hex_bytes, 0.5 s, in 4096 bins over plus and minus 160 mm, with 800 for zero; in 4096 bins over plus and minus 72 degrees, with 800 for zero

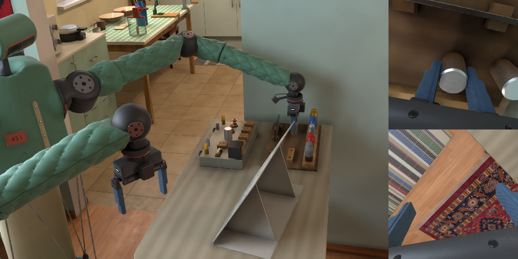R -176 643 944, 0 100 0, 79 0 62, 110. L 376 928 1852, 0 100 0, 31 0 95, 33. Base. Camera 972, -3 44 90, 100 8 0

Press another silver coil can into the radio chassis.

800800800800800800000803801696800800800CB7800800800
